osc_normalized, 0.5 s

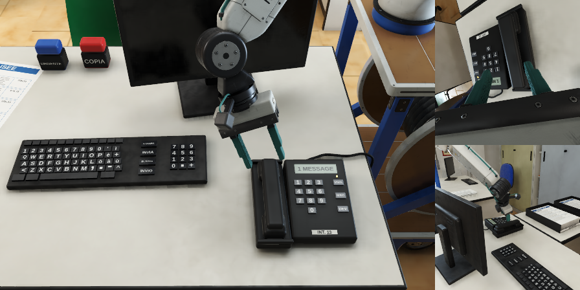R 665 490 132, -38 35 -86, 91 0 -41, 56. Camera 759 1017 768, 0 -66 -75, -100 0 0

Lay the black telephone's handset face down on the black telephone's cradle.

[0.016, -0.013, 0.145, 0.000, 0.000, 0.000, -0.02]
